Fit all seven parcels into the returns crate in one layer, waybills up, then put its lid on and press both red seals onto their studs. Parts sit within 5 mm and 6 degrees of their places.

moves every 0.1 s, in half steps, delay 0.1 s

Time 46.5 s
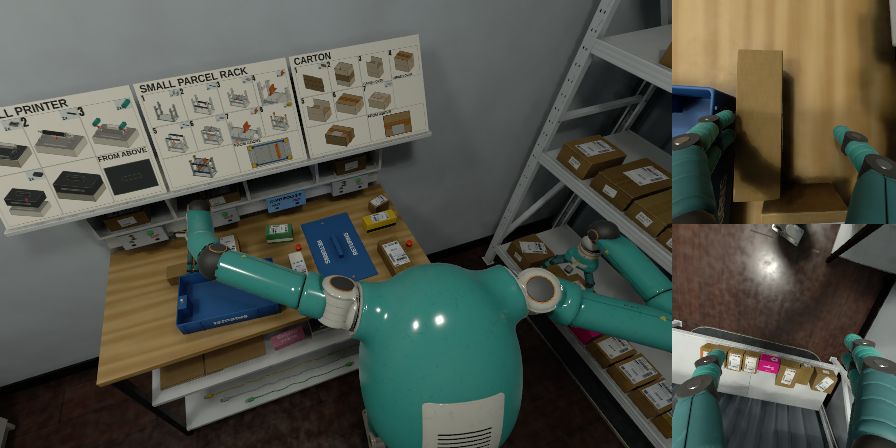C547 R676749410500600500442500582126t500425646i512574647m488574647e686694336 L360751448463593491477500597109t500564645i512438647m488437646e415679388

L498514500
L500512500
L500512502
L500512502
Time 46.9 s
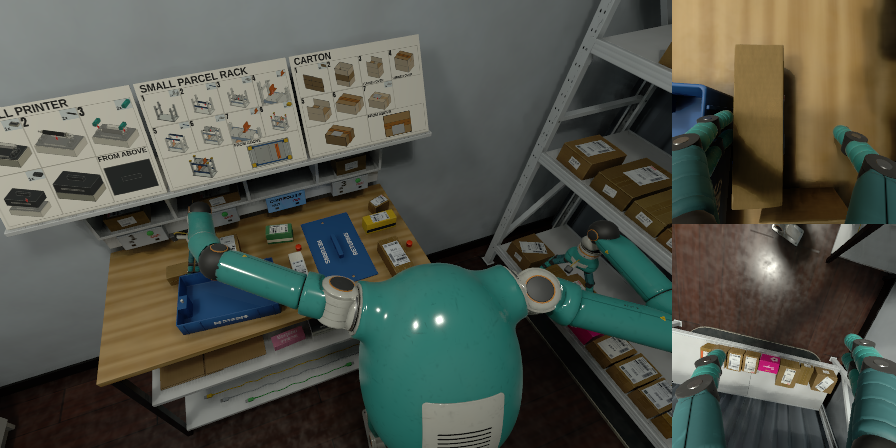C547 R676749410500600500442500582126t500425646i512574647m488574647e686694336 L360754448463593491477500597110t500564645i512437647m488438647e415681389

L498512502
L500512502
L500512502
L499512504
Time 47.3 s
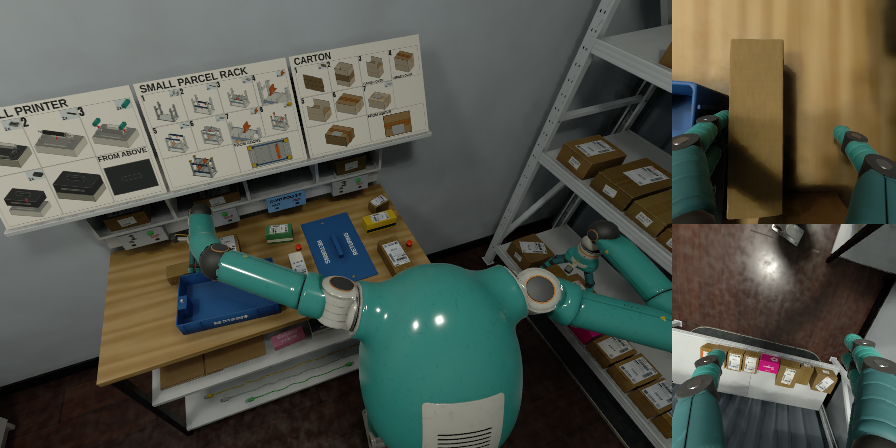C547 R676749410500600500442500582126t500425646i512574647m488574647e686694336 L360757448463593491477500597110t500564645i512437647m488437646e415682389

L499510504
L500508502i500501500
hold
L500504502
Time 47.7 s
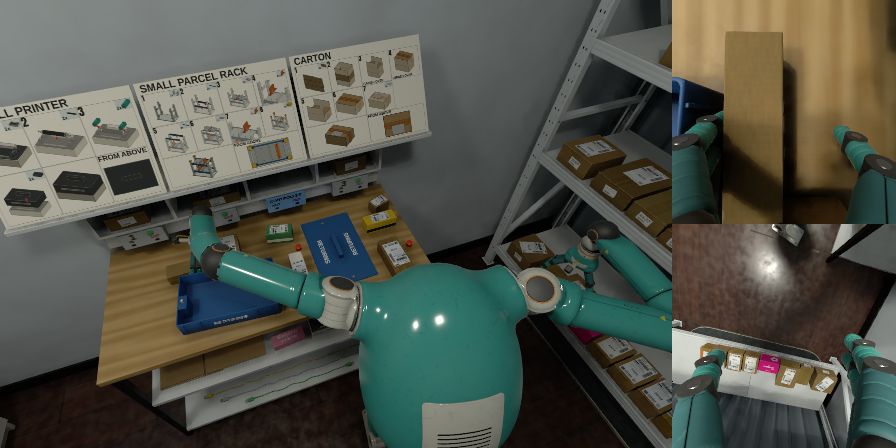C547 R676749410500600500442500582126t500425646i512574647m488574647e686694336 L360759448463593491477500597110t500564645i512437647m488437646e415683390

hold
hold
hold
Lt500491500m500509500
L498500500t500488500i500501500m500513500
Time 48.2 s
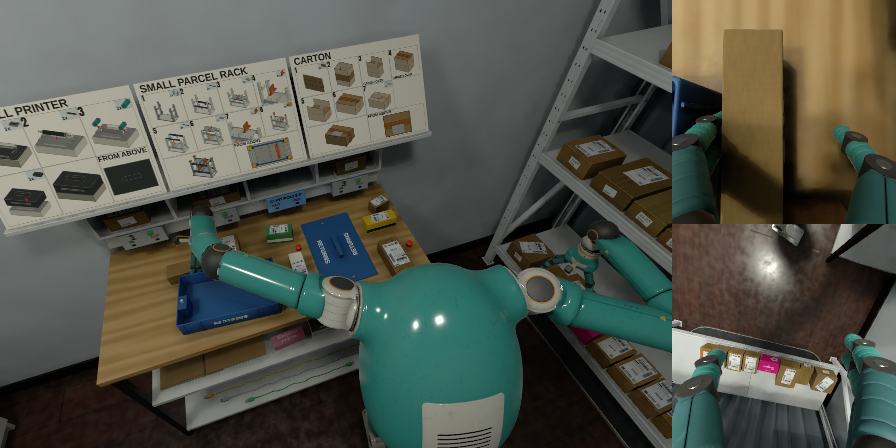C547 R676749410500600500442500582126t500425646i512574647m488574647e686694336 L360759449463593491477500597110t500564645i512437646m488437646e415683391

Lt500489500m500500501
L500498500t500494500m500495500
L500498500500498500500t500496500m500494500
Lt500496500
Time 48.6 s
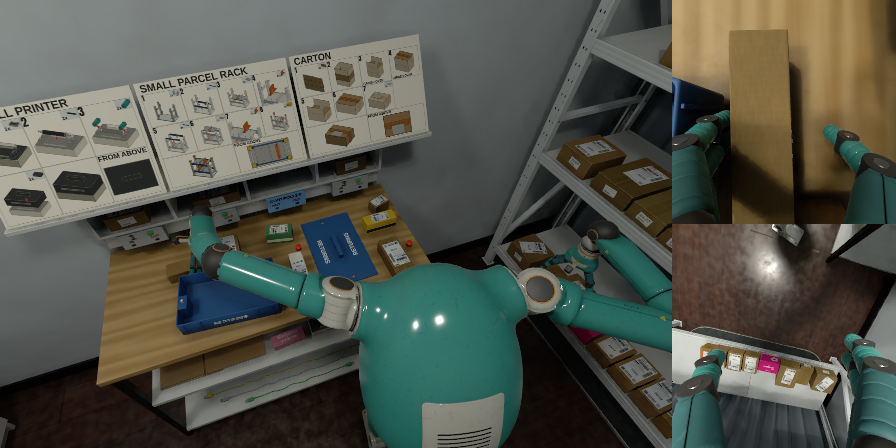C547 R676749410500600500442500582126t500425646i512574647m488574647e686694336 L360759449463593491477500597096t500552645i512438646m488441647e415683391

Lt500495500
Lt500495500
L500500500500498500500
hold
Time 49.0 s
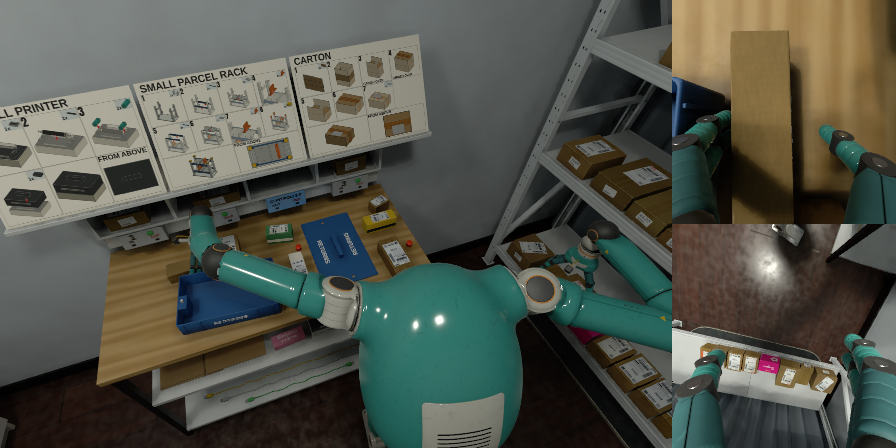C547 R676749410500600500442500582126t500425646i512574647m488574647e686694336 L360759449463593491476500597092t500547645i512438646m488439647e415683391

L498498500t500498500
hold
L498500500500498500500
L498500500t500508500i500502500m500502500
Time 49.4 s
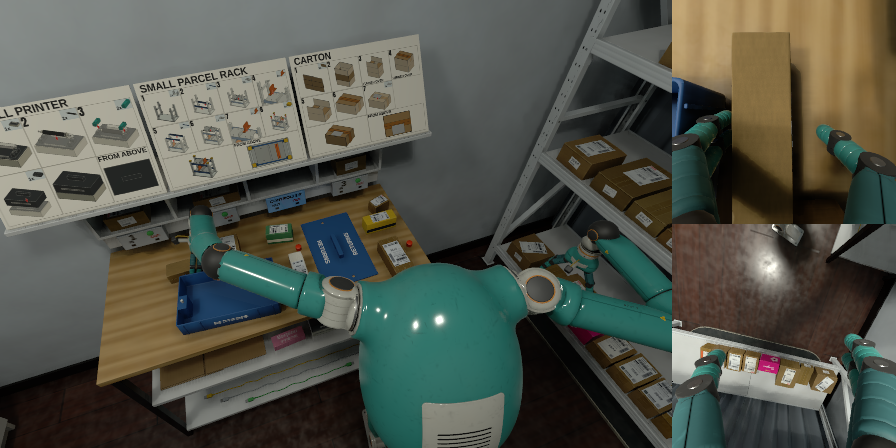C547 R676749410500600500442500582126t500425646i512574647m488574647e686694336 L360759448464593491475500597089t500544645i512438646m488439647e415683391

Lt500503501i500507501m500506501
L500498500t500502500i500508500m500507500
L500500500500498500500t500495500i500512500m500511500
L500500500i500511500m500510500
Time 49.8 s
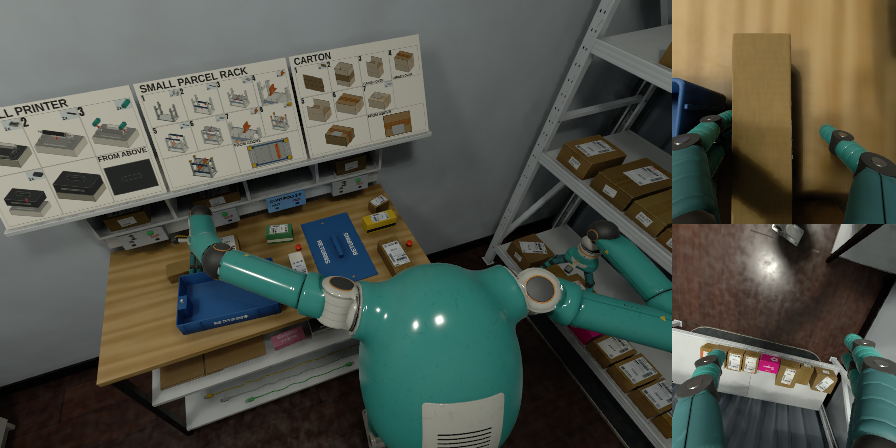C547 R676749410500600500442500582126t500425646i512574647m488574647e686694336 L359759448464593490474500597088t500548646i512443647m488444647e415683391

Lt500496500i500499500m500511500
Li500495500m500511500
Lt500497500m500499500
Lt500495500
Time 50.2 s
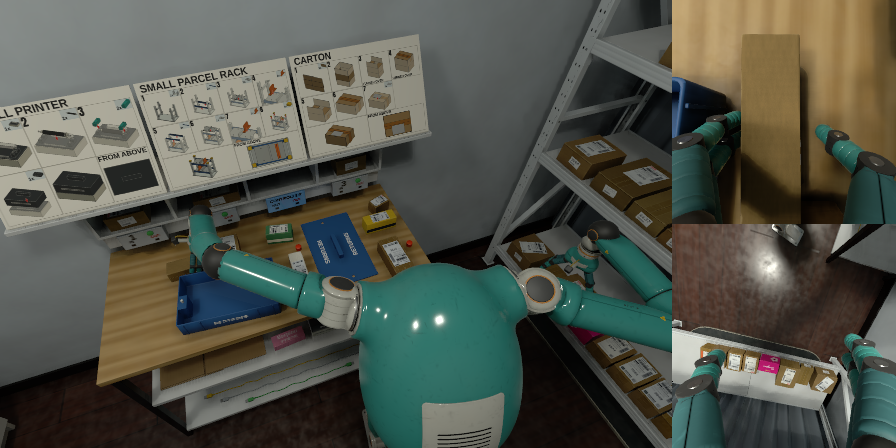C547 R676749410500600500442500582126t500425646i512574647m488574647e686694336 L359759448464593490474500596076t500544646i512447647m488455647e415683391

Lt500499500i500501500m500501500
Lt500498499i500508500m500510499
Lt500493499i500513500m500516499
Lt500498500i500502500m500500499
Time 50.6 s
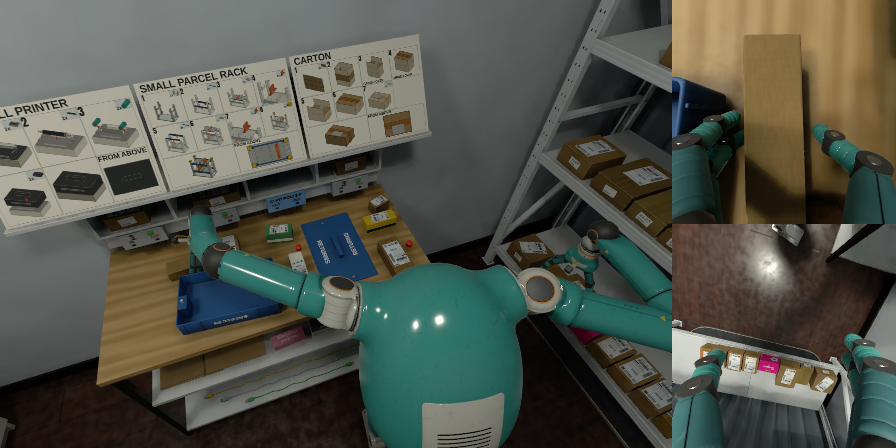C547 R676749410500600500442500582126t500425646i512574647m488574647e686694336 L359759448464593490474500596072t500541646i512447647m488457647e415683391

Lt500499500i500505500m500496500
Li500506500
Lt500498500i500501500m500503500
Lt500492499i500504500m500509500
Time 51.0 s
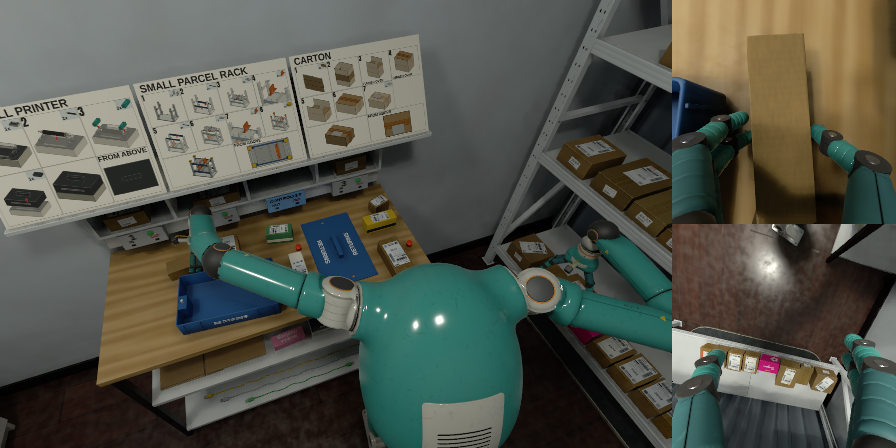C547 R676749410500600500442500582126t500425646i512574647m488574647e686694336 L359759448464593490474500596064t500538645i512455647m488458646e415683391

Lt500500501i500504500m500504500
Lt500502500m500502500
L500498498500498500500i500505500
L500496498500496500500i500504500
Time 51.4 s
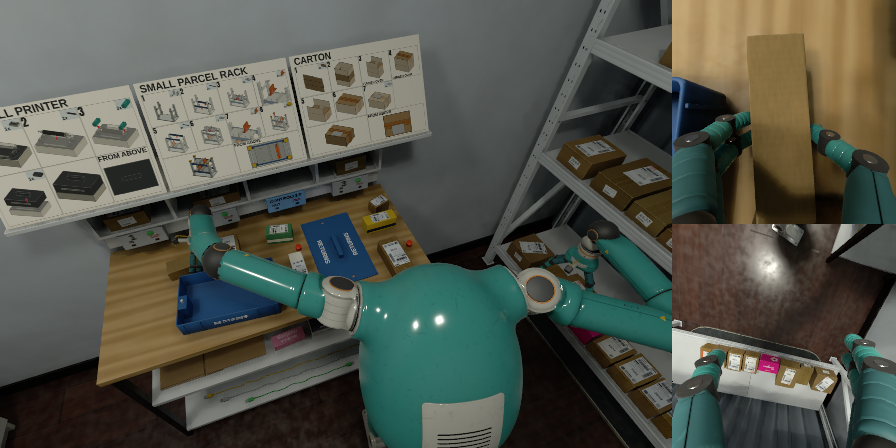C547 R676749410500600500442500582126t500425646i512574647m488574647e686694336 L359759448464593490474500596057t500536645i512460647m488463646e415683391

L498494498500492500500t500501500e503492507
L496494497500488500500
L496494497500488500500
L497496495500490500500
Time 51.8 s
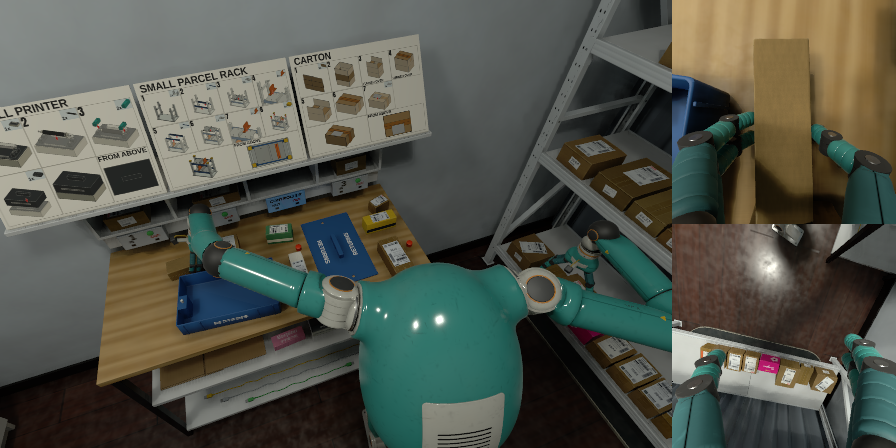C547 R676749410500600500442500582126t500425646i512574647m488574647e686694336 L359757448464593488468500595057t500537645i512463647m488464646e416682393

L496496497500494500500
L498498498
hold
hold
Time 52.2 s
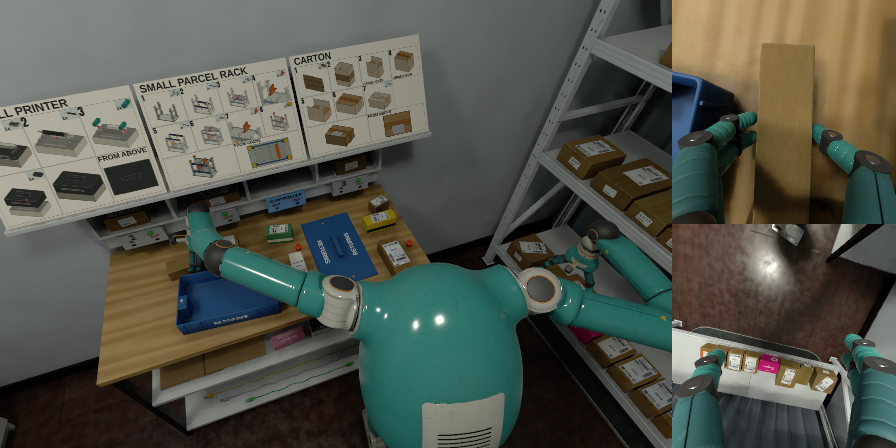C547 R676749410500600500442500582126t500425646i512574647m488574647e686694336 L359757447465593486464500593058t500538645i512463647m488464646e416683393

Lt500499500i500501500
Lt500495500i500505500m500505500
Lt500500501
Lt500501500i500505500m500505500
Lt500494499i500504499
Lt500481496i500511498m500511498
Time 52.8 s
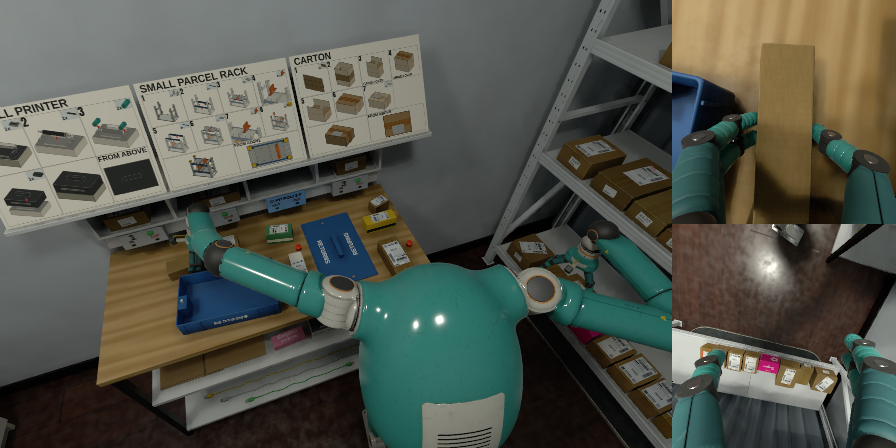C547 R676749410500600500442500582126t500425646i512574647m488574647e686694336 L359757447465593486464500593054t500538646i512466647m488467647e416683393

Lt500470491i500518495m500518495
Lt500470490i500521494m500521494
Lt500470490i500523494m500523494
hold
Lt500471491
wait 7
L500496500
L500494500
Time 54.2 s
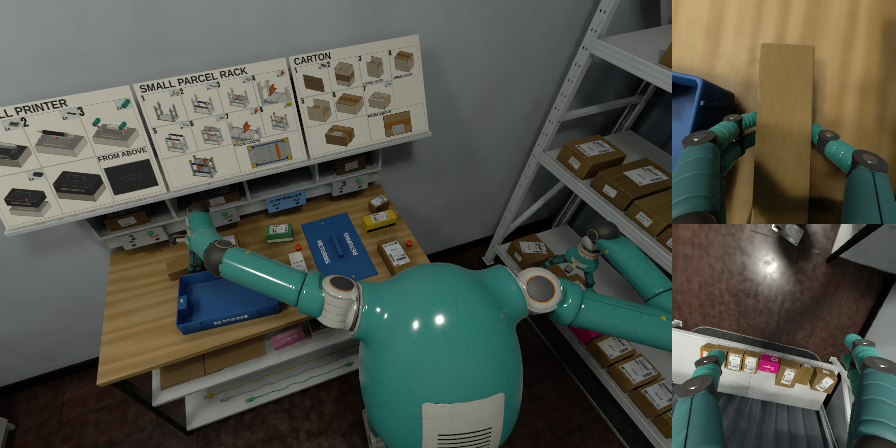C547 R676749410500600500442500582126t500425646i512574647m488574647e686694336 L359757447465593486464500593050t500534645i512467647m488467646e416683393

L500490500
L500488500
L500486500
L500484500
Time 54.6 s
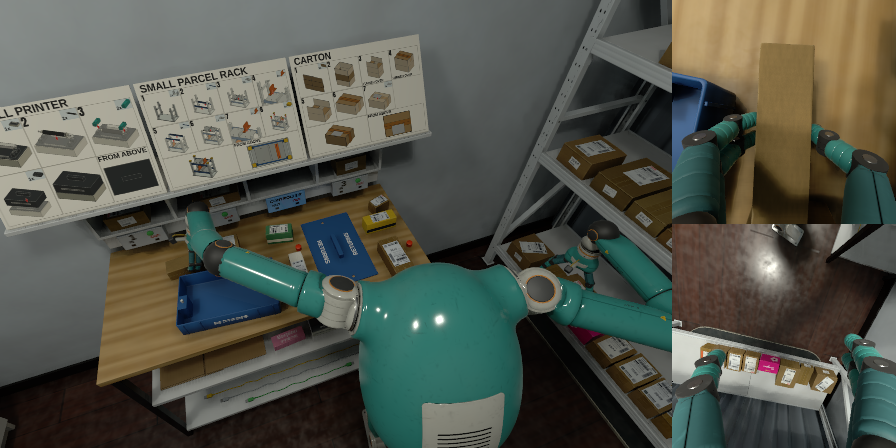C547 R676749410500600500442500582126t500425646i512574647m488574647e686694336 L359755447465593486464500593050t500534645i512467647m488467646e416682393

L500484500
L500486500
L500490500
L500494500
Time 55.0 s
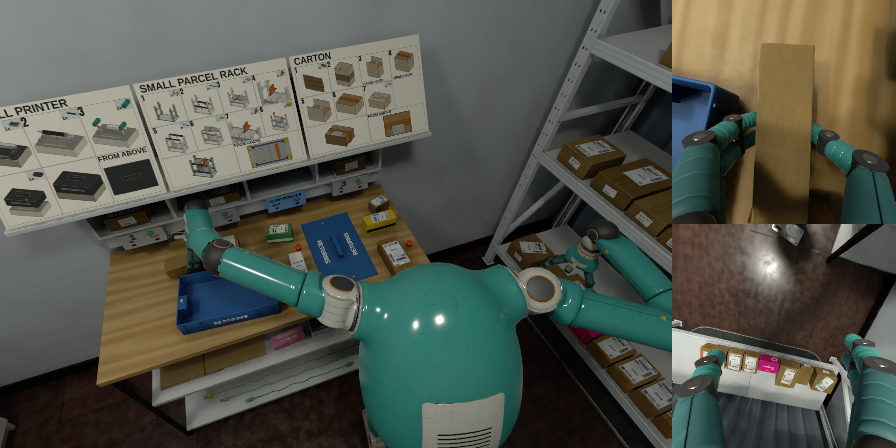C547 R676749410500600500442500582126t500425646i512574647m488574647e686694336 L358752447465593486464500593050t500534645i512467647m488467646e416681392

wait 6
L500498500
hold
hold
L502496500502500500500
L502492498506502501500
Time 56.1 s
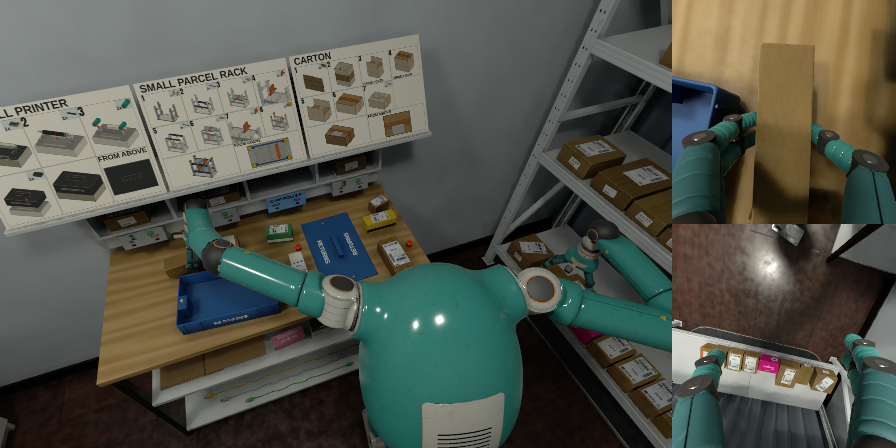C547 R676749410500600500442500582126t500425646i512574647m488574647e686694336 L358752447465593486464500593050t500534645i512467647m488467646e416681392

L501484494509504504500
L501480492511506504500
L503476493513508505500
L504472491515508507500
